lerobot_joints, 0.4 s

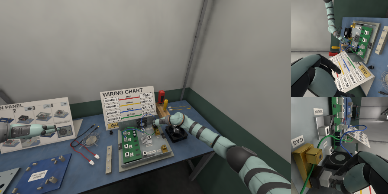R joints 53 32 -52 65 -85 40 58, 608 -51 84, 66 26 -70, -27 96 10, 0, tips 10 30 104, 13 48 106, 5 38 52. L joints -29 74 42 122 126 -62 -61, 365 415 291, 62 10 -78, -27 96 -10, 34, tips 13 -7 105, 13 -71 106, 5 -36 62. Torso joints 296. Base. Camera 118 5 644, 83 3 -56, 3 -100 0
{"right_j1.pos": 53.4, "right_j2.pos": 31.6, "right_j3.pos": -52.2, "right_j4.pos": 64.8, "right_j5.pos": -85.0, "right_j6.pos": 40.1, "right_j7.pos": 58.4, "right_grip.pos": 0, "right_thumb_x.pos": 10.0, "right_thumb_y.pos": 30.3, "right_thumb_z.pos": 104.0, "right_index_x.pos": 13.2, "right_index_y.pos": 48.3, "right_index_z.pos": 105.9, "right_middle_x.pos": 5.4, "right_middle_y.pos": 37.9, "right_middle_z.pos": 52.4, "left_j1.pos": -29.3, "left_j2.pos": 73.7, "left_j3.pos": 41.9, "left_j4.pos": 122.2, "left_j5.pos": 126.3, "left_j6.pos": -62.2, "left_j7.pos": -60.6, "left_grip.pos": 42, "left_thumb_x.pos": 12.8, "left_thumb_y.pos": -7.5, "left_thumb_z.pos": 104.6, "left_index_x.pos": 12.8, "left_index_y.pos": -70.9, "left_index_z.pos": 105.6, "left_middle_x.pos": 5.1, "left_middle_y.pos": -36.5, "left_middle_z.pos": 62.1, "t1.pos": 296.1, "forward.pos": 0.0, "left.pos": 0.0, "turn_left.pos": 0.0}

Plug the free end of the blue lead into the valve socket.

{"right_j1.pos": 53.1, "right_j2.pos": 30.3, "right_j3.pos": -52.0, "right_j4.pos": 62.2, "right_j5.pos": -84.3, "right_j6.pos": 40.6, "right_j7.pos": 55.9, "right_grip.pos": 0, "right_thumb_x.pos": 15.6, "right_thumb_y.pos": 56.2, "right_thumb_z.pos": 92.1, "right_index_x.pos": 18.2, "right_index_y.pos": 21.2, "right_index_z.pos": 91.9, "right_middle_x.pos": 5.4, "right_middle_y.pos": 37.9, "right_middle_z.pos": 52.3, "left_j1.pos": -29.1, "left_j2.pos": 73.9, "left_j3.pos": 41.6, "left_j4.pos": 121.9, "left_j5.pos": 126.3, "left_j6.pos": -62.1, "left_j7.pos": -60.6, "left_grip.pos": 42, "left_thumb_x.pos": 12.9, "left_thumb_y.pos": -7.7, "left_thumb_z.pos": 104.5, "left_index_x.pos": 12.9, "left_index_y.pos": -70.4, "left_index_z.pos": 105.6, "left_middle_x.pos": 5.1, "left_middle_y.pos": -36.7, "left_middle_z.pos": 62.0, "t1.pos": 295.5, "forward.pos": 0.0, "left.pos": 0.0, "turn_left.pos": 0.0}
